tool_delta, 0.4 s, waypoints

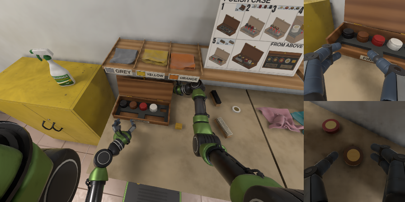R 162 690 639, -23 64 73, 90 -14 41, 69, tips 0 -44 145, 12 42 147, -12 43 147. L -158 641 323, -7 33 94, 100 -1 8, 56, tips 0 37 145, 12 -36 147, -12 -36 147. Base. Camera 1531, 0 80 59, 100 0 0

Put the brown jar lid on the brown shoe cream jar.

R492496521501500499501t500500500i500500500m500500500 L500500500500500500499t500499500i500500500m500500500
